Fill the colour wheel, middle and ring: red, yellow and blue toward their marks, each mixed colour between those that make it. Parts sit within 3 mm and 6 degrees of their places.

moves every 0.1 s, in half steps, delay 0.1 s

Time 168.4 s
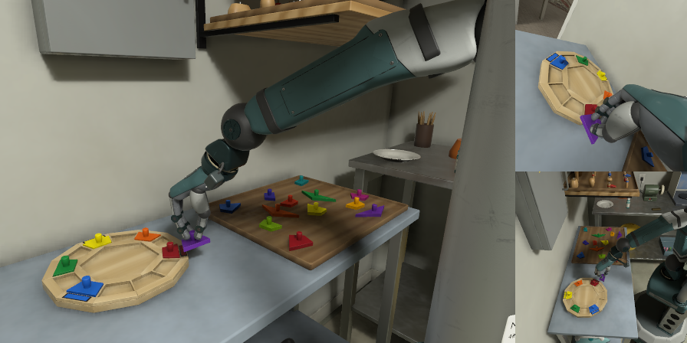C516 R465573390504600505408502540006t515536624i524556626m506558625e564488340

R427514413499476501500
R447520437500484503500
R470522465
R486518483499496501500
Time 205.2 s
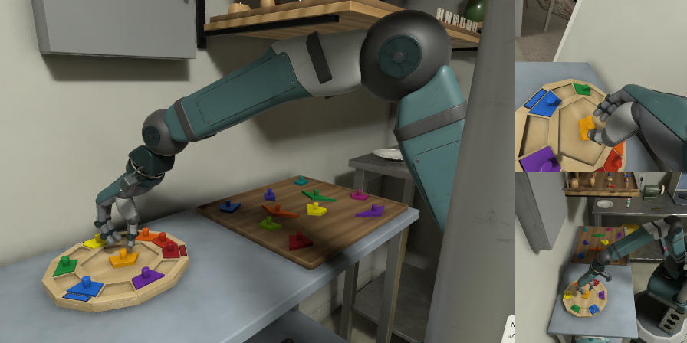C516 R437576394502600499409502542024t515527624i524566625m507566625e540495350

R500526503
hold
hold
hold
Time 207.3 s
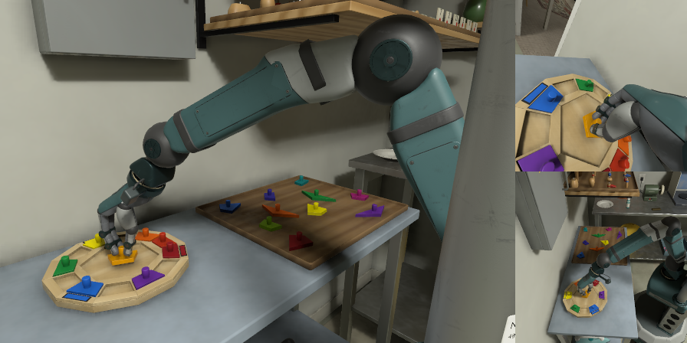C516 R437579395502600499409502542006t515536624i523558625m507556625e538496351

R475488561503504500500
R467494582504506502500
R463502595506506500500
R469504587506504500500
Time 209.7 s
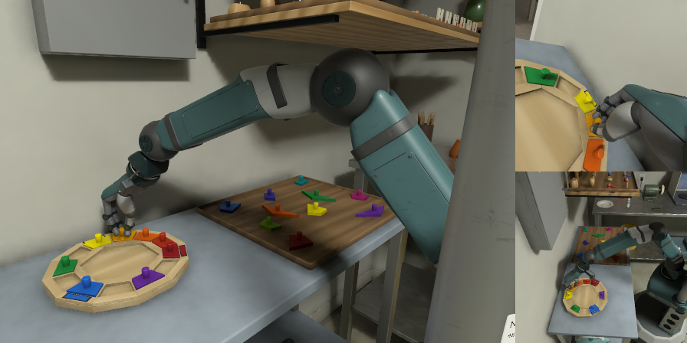C516 R429582416501600504411499546006t515537624i524559625m507557625e529504361

hold
Rt500501500i500498500m500498500
Rt500501500i500499500m500499500
R500504494t500498500i500502500m500502500
Rt500496500i500505500m500505500
Rt500491500i500508500m500510500
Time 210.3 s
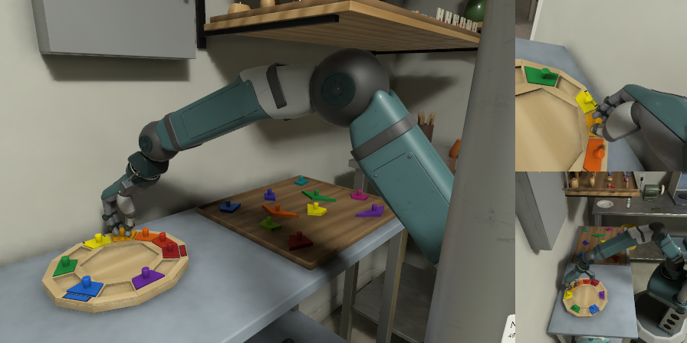C516 R429582416501600504411499546010t515536624i524561625m506559625e529504361

Ri500509500m500510500
Ri500508500m500507500
Ri500502500m500502500
R500498503i500498500m500499500
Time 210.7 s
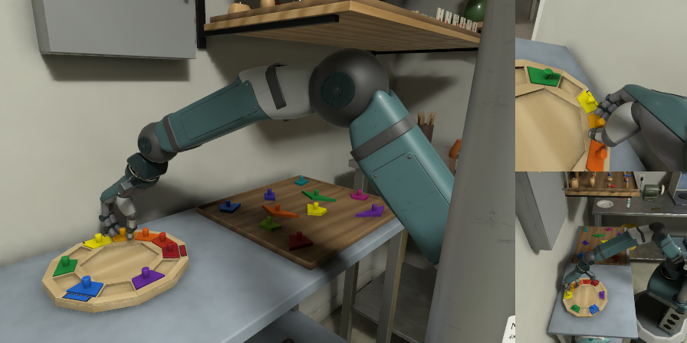C516 R429582415501600504411499546027t515528624i524570625m506569625e529504361

R501494501i500496500m500498500
R503482503m500498500
R503464506
R501450513500502500500
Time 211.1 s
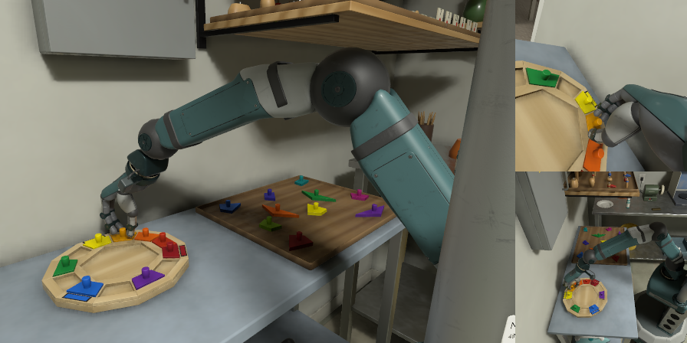C516 R429579416501600504411499546024t515528624i524566625m506567625e530504361

R501444518
R499456517500502500500
R500476508
R500494503
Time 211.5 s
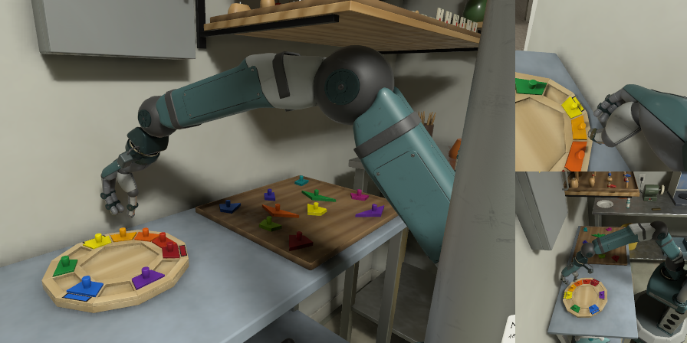C516 R429570419501600504412499547024t515528624i524566625m506566625e530503361

hold
hold
R514500503499502499500
R531500507499506499500
R560500515496510498500
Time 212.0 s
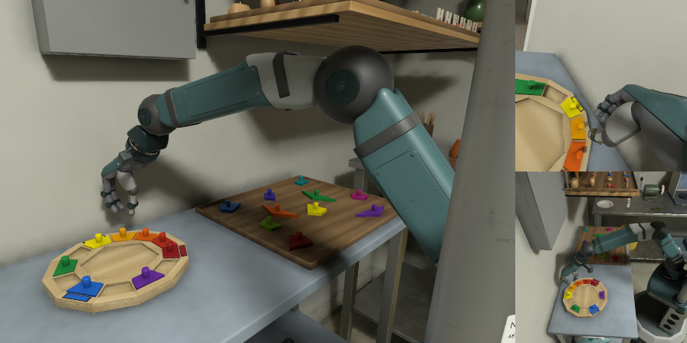C516 R431570419502600504412500548024t515528624i524566625m506566625e532502361

R586500521497514497500
R614500528496518496500
R631500531495522494500
R639502535492524494500
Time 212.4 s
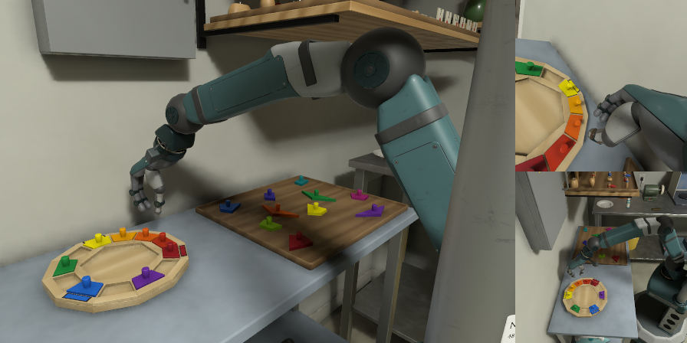C516 R449570423503600501418502557024t515528624i524566625m506566625e544495358

R640502536492526494500
R640502536493528496500
R639502537493528496500
R639502535493530496500
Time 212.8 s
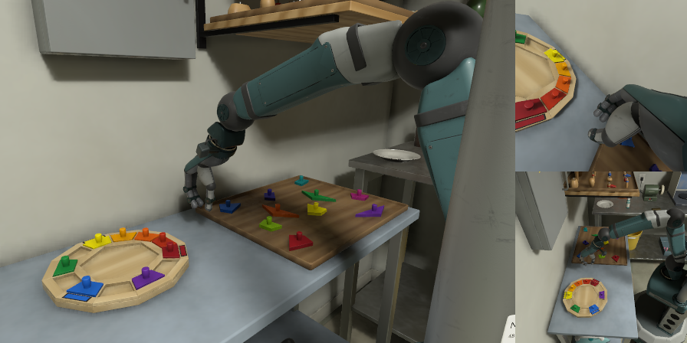C516 R477571429506600495430507571024t515528624i524566625m506566625e557491352

R635502533493530496500
R621502527493526496500
R600504525494522497500
R566504521497514497500
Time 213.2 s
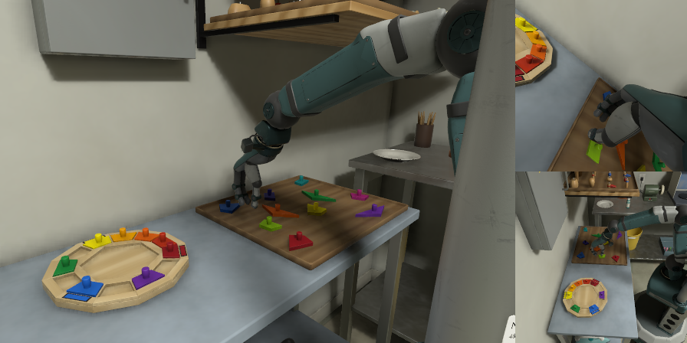C516 R501571434506599489445512583024t515528624i524566625m506566625e565489348

R539504516497508497500
R518502511
hold
hold
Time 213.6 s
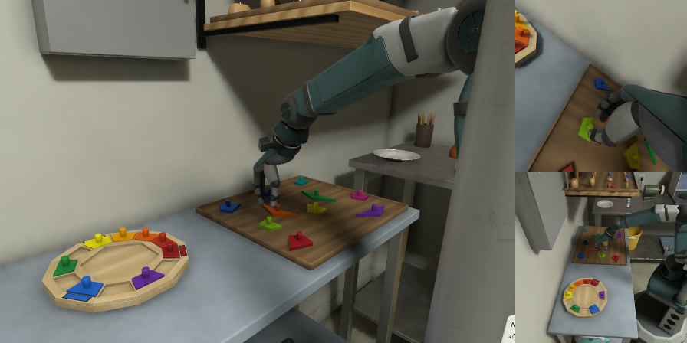C516 R508572437507599487450514586024t515528624i524566625m506566625e565489348

hold
R500520506
R500540511
R500548511
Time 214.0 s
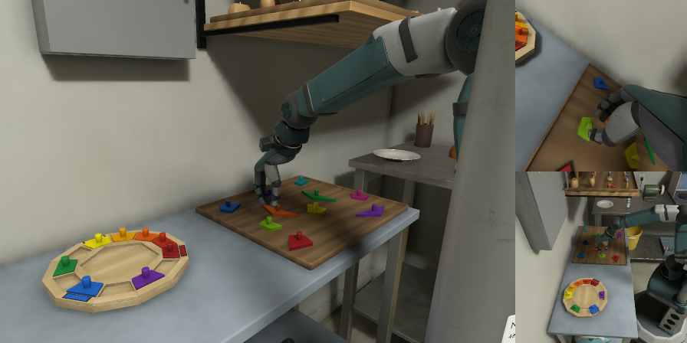C516 R508575437507599488450514586024t515528624i524566625m506566625e564489350

R503540509
R504532504
R504526504
R503514503501500501500
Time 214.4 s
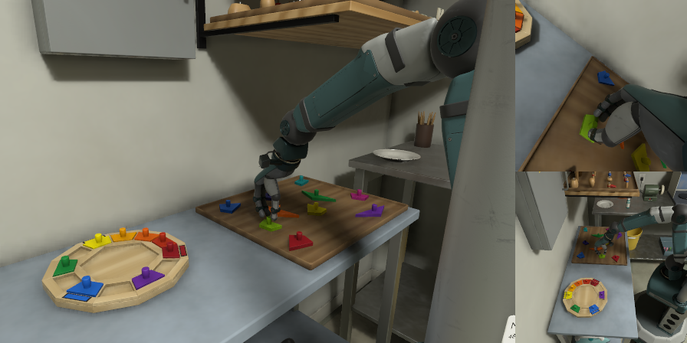C516 R509582439507599488450514586024t515528624i524566625m506566625e563490353

hold
R501500499500500500500
Rt500504500i500495500m500495500
R500500500
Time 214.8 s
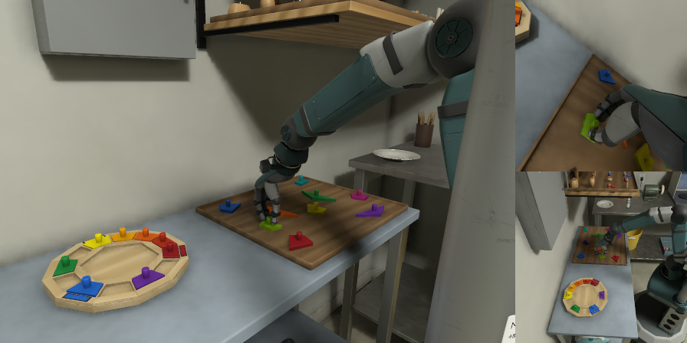C516 R509584439507599488450514586023t515528624i524566625m506566625e563490353

R500498503t500504500i500495500m500495500
Rt500504500i500495500m500495500
Rt500504500i500495500m500495500
Rt500504500i500495500m500495500
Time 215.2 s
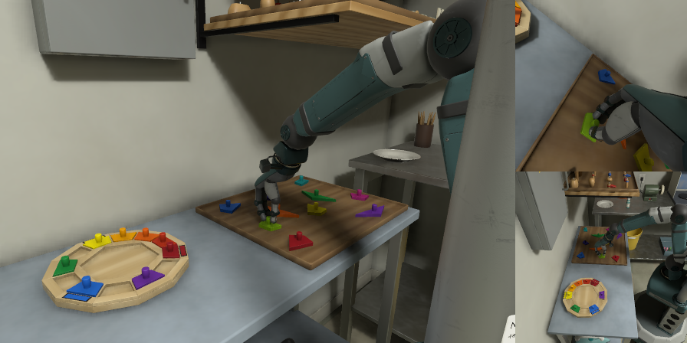C516 R509583439507599488450514586012t515533624i524559626m506559625e563490353

Rt500499500i500498500m500495500
Ri500500499m500495500
Rm500495500
Rt501505499i499497499m500500499
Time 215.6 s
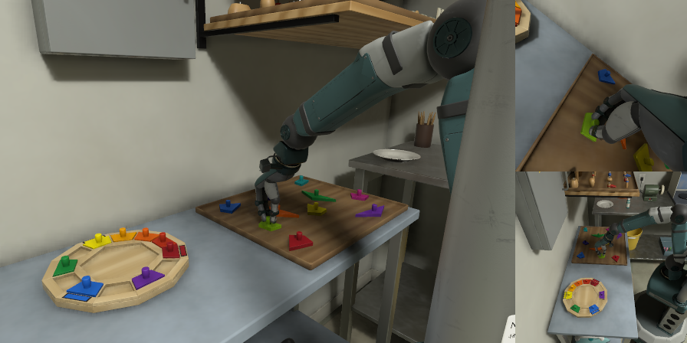C516 R509583439507599488450514586008t515533624i524558625m506553625e563490353

Rt501506499i499496500m500501499
R501500501
R501498504
R501492504
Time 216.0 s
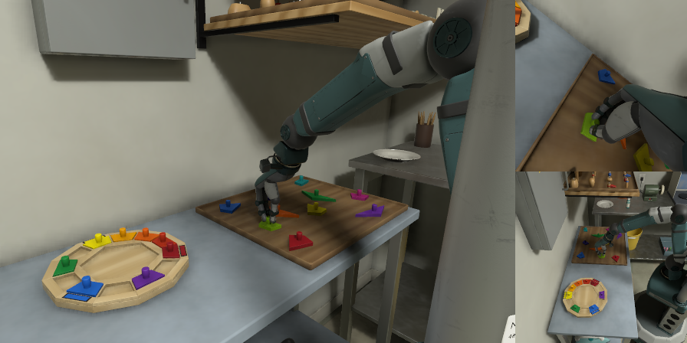C516 R509583440507599488450514586006t515534624i524557626m506553624e563490354

R501484501
R501472499i499496498
R500462500
R500458500
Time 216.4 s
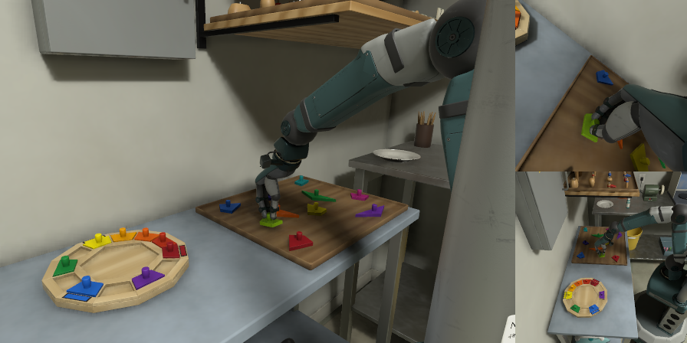C516 R509579440507599488451514586006t515535624i524557626m506553624e564489352

R500462500
R501476501
hold
R500498500
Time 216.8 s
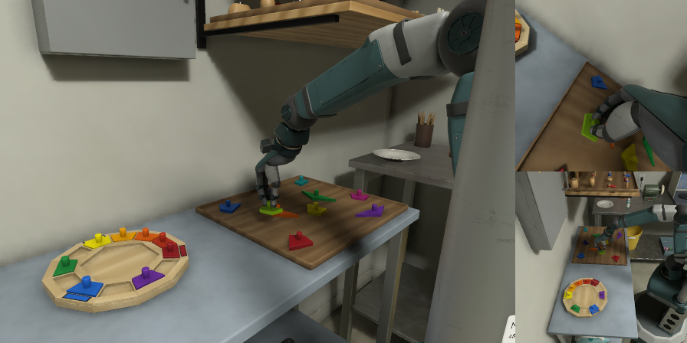C516 R509573440507599488451514586006t515535624i524557625m506553624e564489350

hold
R500498500
R499492499
R492484494500496500500
R474482481500482494500
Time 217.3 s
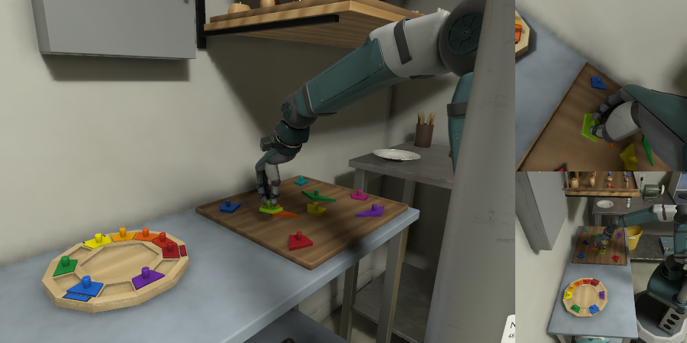C516 R509572440507599488450514586006t515535624i524557625m506553624e564489350

R452484466499464487500
R423492446501444480500
R402496430502428476500
R387496420502416473500
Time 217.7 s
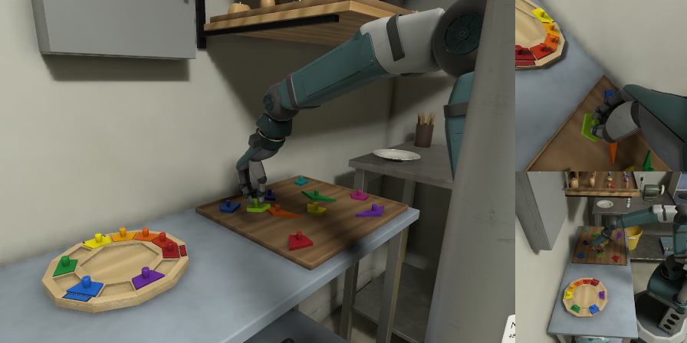C516 R496569430523597495425521563006t515535624i524557625m506553624e561490351

R380496415502414473500
R376500414504412475500
R374506412505412476500
R376508411504414477500
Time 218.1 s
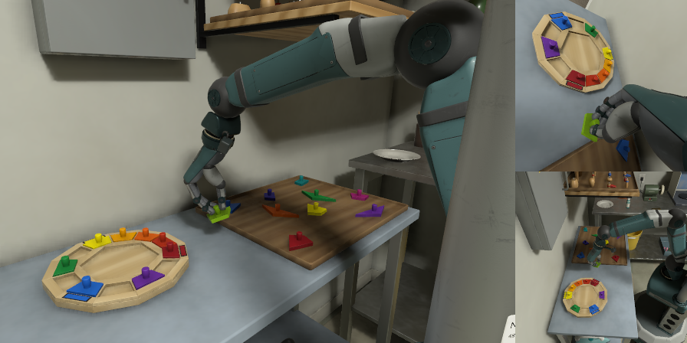C516 R473569415538591517407536510006t515535624i524557625m506553624e549493354

R377508409504414477500
R379508411505416479500
R380508412505418482500
R394514421503426483500
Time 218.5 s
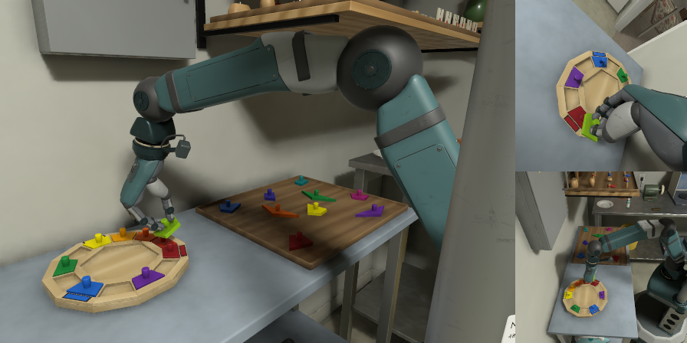C516 R448570399533585542424550459006t515535624i524557625m506553624e531501355

R413520433503436486500
R439526453502454490500
R463526469502470496500
R484522485501486499500
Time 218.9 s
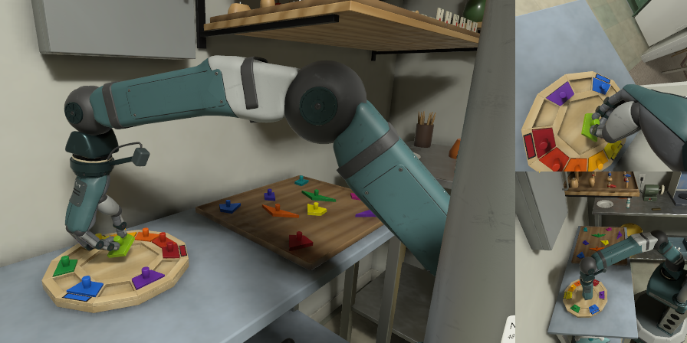C516 R434574389523581553446556437006t515535624i524557625m506553624e519509353

R497518494
R501518499
R504518502
R507518507500502500500
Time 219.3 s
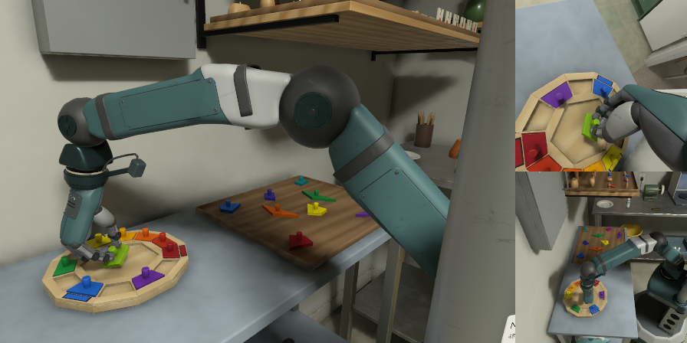C516 R434578388522581554448556436006t515535624i524557625m506553624e518510353

R508518514500504500500
R508520517500504500500
R505522517500504500500
R504516510
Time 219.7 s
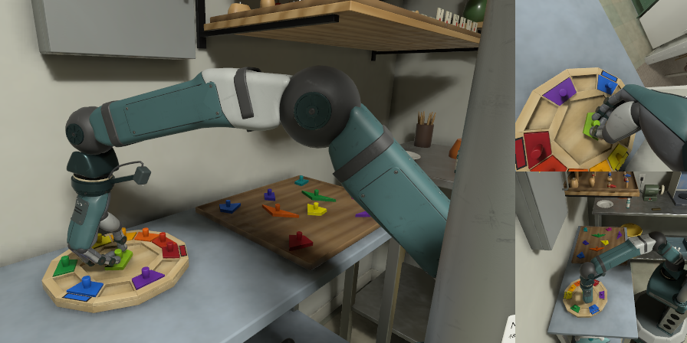C516 R435581391523581553446556437007t514532625i523555624m506553624e519510354

Ri501501501
R503508503
hold
R503506503t502507499i500501501
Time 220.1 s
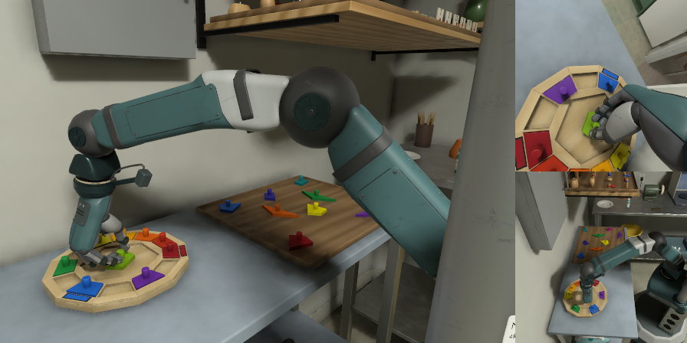C516 R435582392523581553446556438009t513529625i523552624m506553624e518510355

R501500501t501503499i500501500
R501496501t500499500m500501500
R501492501t500497500i500503500m500504500
R500490503t500495500i500505500m500506500
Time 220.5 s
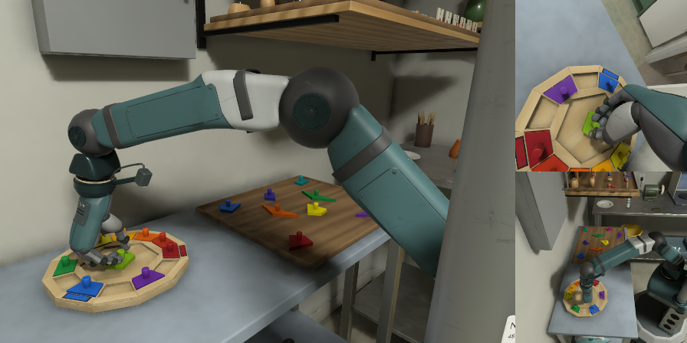C516 R435582392524581553446556438011t513528625i523554624m506554624e519510355

R500482503t501495499i500511500m500511500
R501474501500504500500t502499499i501510501m500509501
R501470501500516506500t502502499
R503474503498530513500
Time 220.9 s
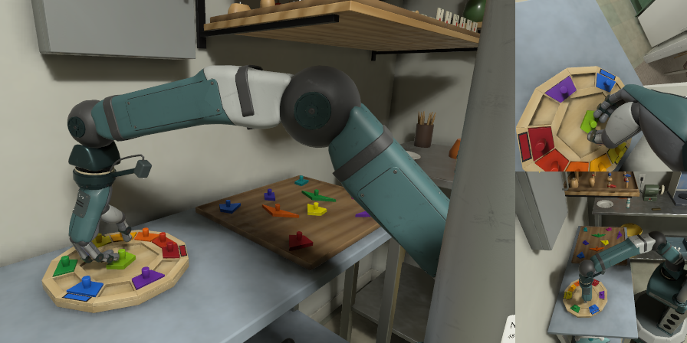C516 R435578392524582552444556439025t514525625i524564625m506565625e519510355

R503484506498550521500t501502500m500501500
R503492506493568528500
R503496509490580534500
R505496509486584538500i500501500
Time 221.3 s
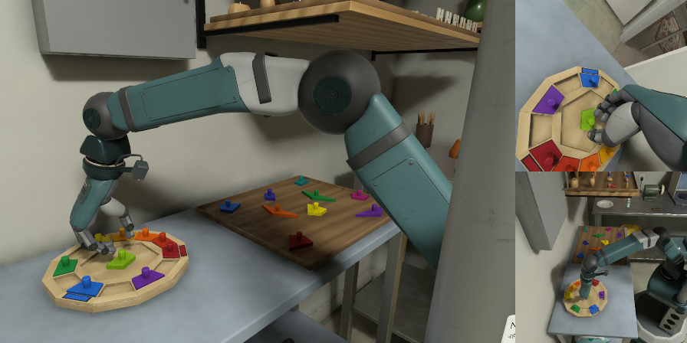C516 R436575393529589536413540471024t515527624i524565625m506566625e526504354

R505498509482584542500
R507498507480582543500
R507498507479572542500
R508496506479560536500
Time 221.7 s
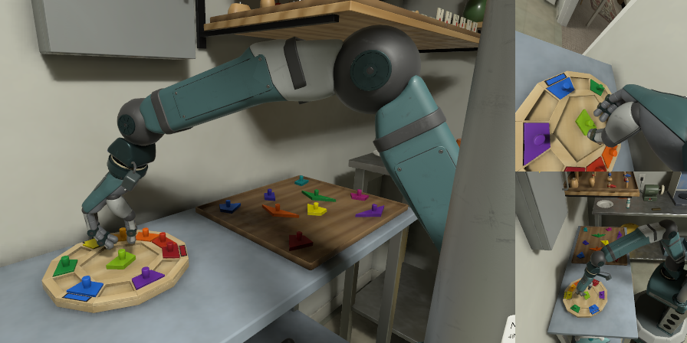C516 R437575393515598510403512521024t515527624i524566625m506566625e536497351

R507498504484544526500
R504500504489528518500
R501500501495512510500
hold
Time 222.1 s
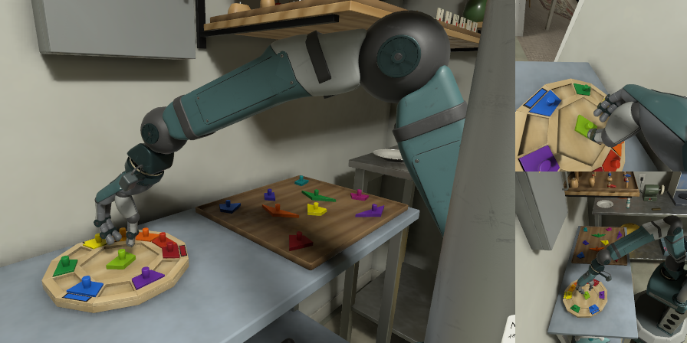C516 R437575394501600499409502542024t515527624i524566625m506566625e541495350

R500500500500500500500
hold
R500502500
R500518500
R497534500
R496534501
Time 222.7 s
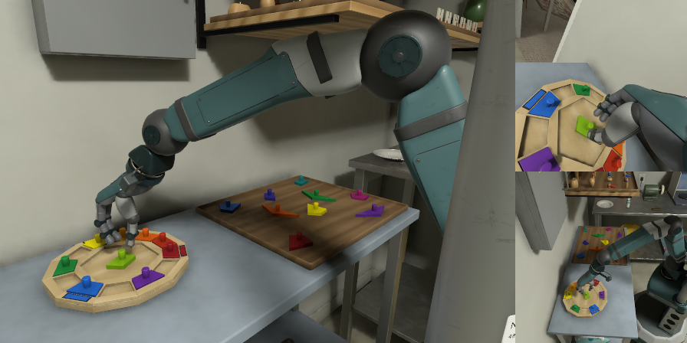C516 R437577394501600499409501542024t515527624i524566625m506566625e539496351

R497524500
R500512500
hold
hold
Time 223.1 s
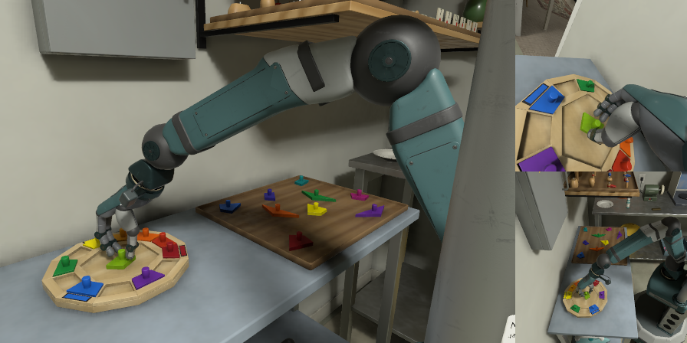C516 R436581394501600499409502542024t515527624i524566625m506566625e538496351

Rt500506500i500496500m500495500
hold
Rm500495500
Rt500505500i500496500m500495500
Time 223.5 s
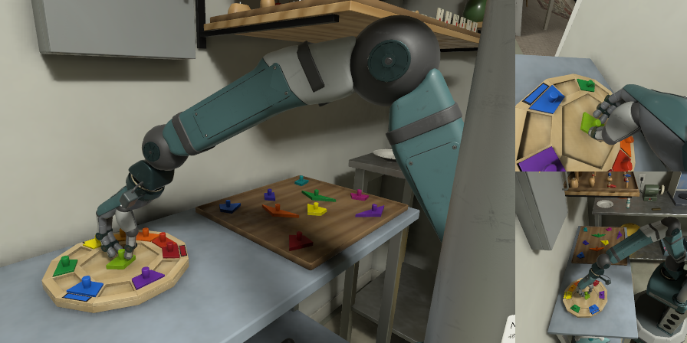C516 R436582394501600499409502542015t515532625i524563625m506561625e538496351

Rt500505500m500495500
Rt500505500i500496500m500495500
Rt500505500i500496500m500495500
Rt500500499i500496501m500500499
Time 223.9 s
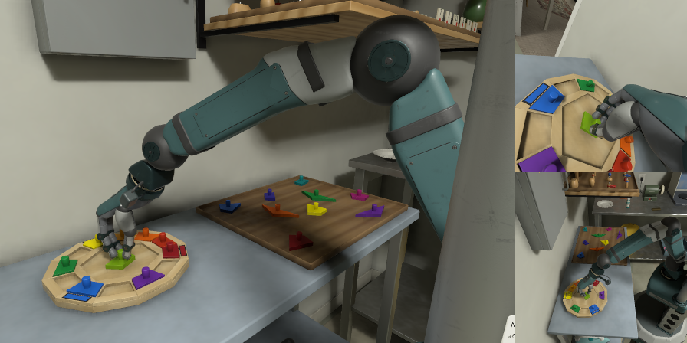C516 R436581394501600499409501542007t515536625i524558625m506557626e538496351

Ri500496500m500501499
Rt500505499i499499500m500497499
R499500501t500508499i499500499m500495499
hold
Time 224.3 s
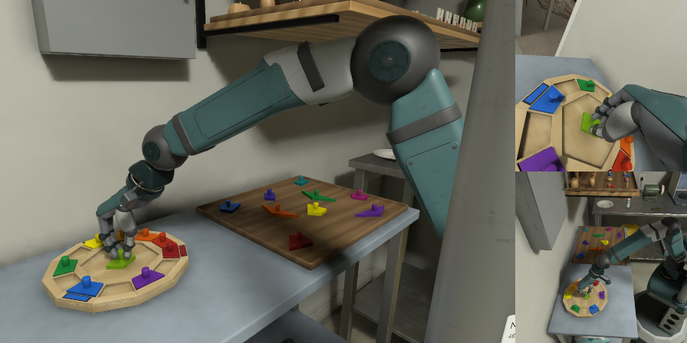C516 R436581394501600499409501542006t515536625i524557626m507557626e538496351

R500498500
R501494499t500506498i499498499m500497499
R500486500
R490480504
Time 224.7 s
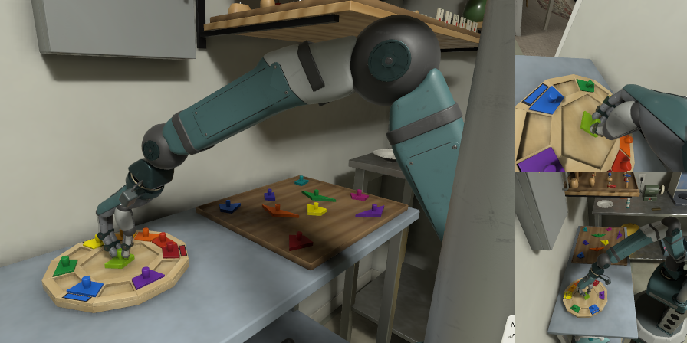C516 R436580394501600499409502542006t515537625i524558625m507557626e539496351

R474478508500498500500
R446484512501496501500
R422492518501494501500
R402500523503494503500
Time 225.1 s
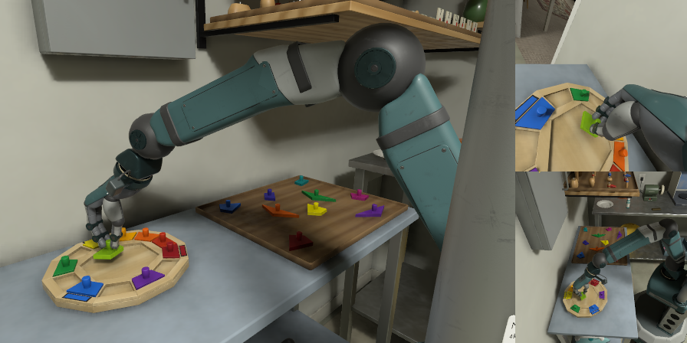C516 R429577396501600500408501540006t515537625i523558625m507557626e535498352

R397504525503494503500
R422504518
R451504512
R477500505
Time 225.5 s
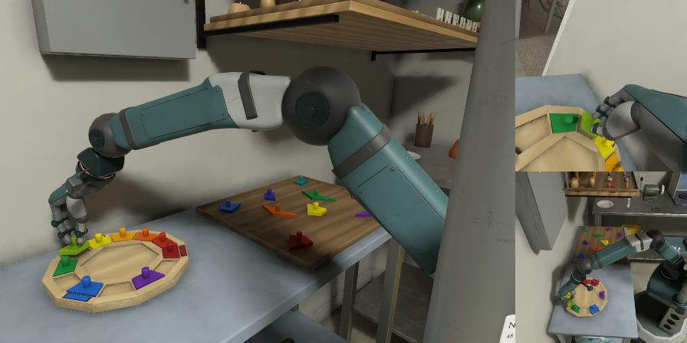C516 R411578400501600501407500537006t515537625i523558625m507557626e520510358

R493502501
hold
R503500500501500501500
hold
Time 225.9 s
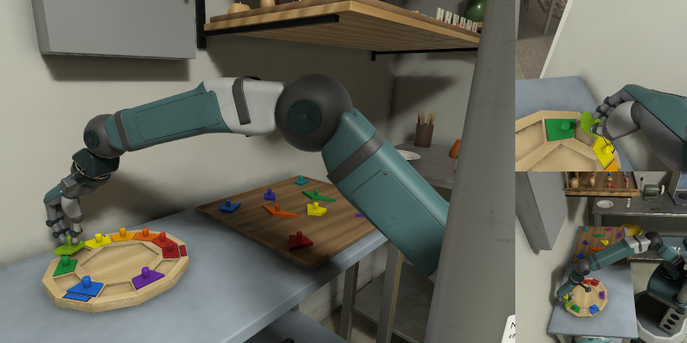C516 R409578401500600502407499537006t515537625i523558625m507557626e518512358

R500498500
R500500500
R504504499503498500500
R509510497504494499500
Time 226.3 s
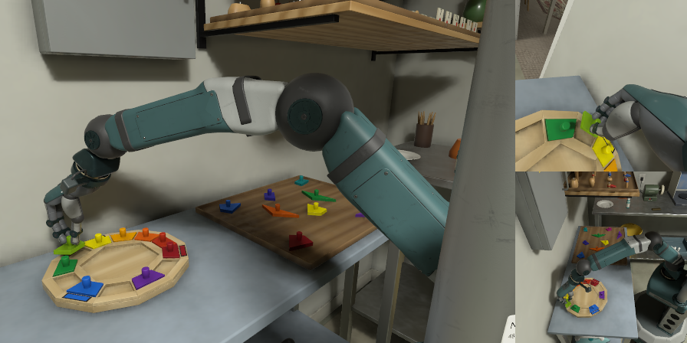C516 R409578400500600502407499537006t515537625i523558625m507557626e518511358

R507512496
R504514496
R506510497
R509506497
